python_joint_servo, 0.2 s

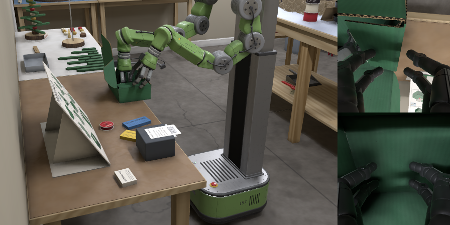R joints -18 20 45 39 42 -125 -27, 602 -39 858, 8 0 -100, 2 100 0, 54, tips 19 -36 146, 18 34 145, -18 36 147, -18 -37 146. L joints -11 -13 56 82 34 -112 -43, 581 108 932, 54 -7 -84, 2 100 -7, 52, tips 19 29 146, 18 -39 147, -18 -27 146, -18 27 146. Torso joints 675. Base. Camera 1092 1734 1574, -35 -84 -42, -92 38 1
right.servo_j([-0.308, 0.350, 0.789, 0.686, 0.741, -2.187, -0.479])
right.gripper.move(0.054)
right.move_thumb(0.019, -0.036, 0.146)
right.move_index(0.018, 0.034, 0.145)
right.move_middle(-0.018, 0.036, 0.147)
right.move_ring(-0.018, -0.037, 0.146)
left.servo_j([-0.194, -0.234, 0.980, 1.426, 0.595, -1.948, -0.750])
left.gripper.move(0.052)
left.move_thumb(0.019, 0.029, 0.146)
left.move_index(0.018, -0.039, 0.147)
left.move_middle(-0.018, -0.027, 0.146)
left.move_ring(-0.018, 0.027, 0.146)
torso.move(0.675)
base.move(0.000, 0.000, 0.000)

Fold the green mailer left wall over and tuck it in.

right.servo_j([-0.308, 0.343, 0.765, 0.698, 0.717, -2.151, -0.500])
right.gripper.move(0.058)
right.move_thumb(0.019, -0.037, 0.147)
right.move_index(0.018, 0.036, 0.147)
left.servo_j([-0.197, -0.226, 0.963, 1.415, 0.571, -1.941, -0.765])
left.gripper.move(0.038)
left.move_thumb(0.019, 0.030, 0.146)
left.move_index(0.018, -0.022, 0.146)
left.move_middle(-0.018, -0.030, 0.147)
left.move_ring(-0.018, 0.030, 0.147)
torso.move(0.674)
